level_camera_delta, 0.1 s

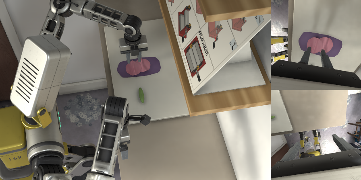R -83 1212 621, 0 100 0, 23 0 -97, 110. L -45 1357 1076, 0 100 0, 99 0 17, 34. Base. Camera 2274, -2 83 56, 100 3 0

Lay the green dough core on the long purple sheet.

L501500493500500500500 B500500500
